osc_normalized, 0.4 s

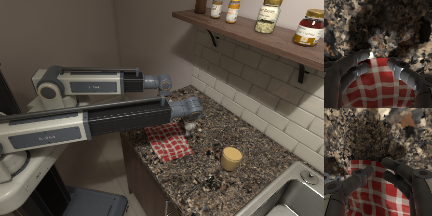R 641 258 48, -8 43 -90, 49 -77 -41, 12, tips 0 -15 146, 12 14 147, -12 14 147. L 516 326 19, 0 0 -100, 88 48 0, 27, tips 0 23 146, 12 -21 147, -12 -21 146. Camera 646 -485 744, -14 78 -61, 98 19 2

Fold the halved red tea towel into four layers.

[0.000, 0.000, 0.000, 0.000, 0.000, 0.000, 0.80, 0.000, 0.000, 0.000, 0.000, 0.000, 0.000, 0.000, 0.000, 0.000, -0.001, -0.003, -0.026, 0.000, 0.000, 0.000, 0.66, 0.000, -0.033, -0.002, 0.000, 0.033, -0.002, 0.000, 0.015, 0.004]
